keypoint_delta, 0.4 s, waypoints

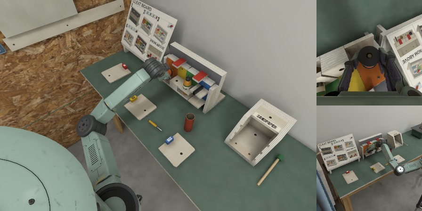R 22 644 729, 23 71 67, -51 -49 70, 47. Base. Camera 784, -2 79 62, 100 3 0

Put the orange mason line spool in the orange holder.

R512502510496495509506505494 B500500500
